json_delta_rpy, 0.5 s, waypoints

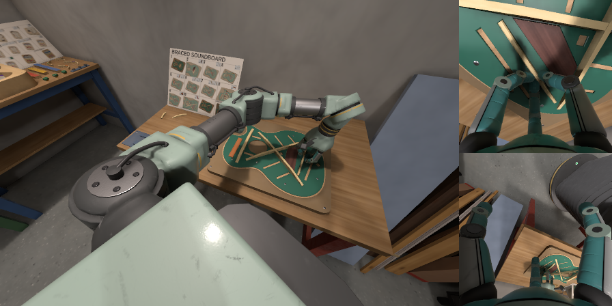R 332 -301 219, 0 1 -100, -35 94 0, 142, tips 0 -82 147, 71 41 147, -71 41 147. L 573 111 38, -3 10 -99, -28 95 10, 5, tips 0 14 147, 8 -6 145, -6 -6 145. Base. Head 45 50. Camera 80 53 529, 45 46 -77, 71 -71 0

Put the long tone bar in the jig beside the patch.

{"right": {"position": {"x": 0.3, "y": -0.2, "z": -0.1}, "rotation": {"roll": -0.1, "pitch": 0.0, "yaw": 0.0}, "index": {"index_x": 0.0, "index_y": -0.1, "index_z": 0.0}}, "left": {"position": {"x": 0.1, "y": 0.3, "z": -1.0}, "rotation": {"roll": 0.0, "pitch": 0.3, "yaw": 0.0}, "grip": 0.22, "thumb": {"thumb_x": 0.0, "thumb_y": 7.1, "thumb_z": -0.7}, "index": {"index_x": 13.8, "index_y": -6.2, "index_z": 2.0}, "middle": {"middle_x": -17.2, "middle_y": -6.8, "middle_z": 1.9}}, "base": {"forward": 0.0, "left": -0.4, "turn_left": 0.1}}
